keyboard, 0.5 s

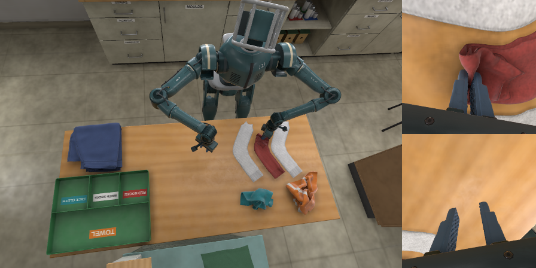R 114 1162 401, 0 100 0, -79 0 61, 30. L 513 1305 536, -6 99 -14, -38 -15 -91, 6. Base. Camera 1323, 7 92 38, 100 -8 0

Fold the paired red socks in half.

L> a1 r1 s3 x6
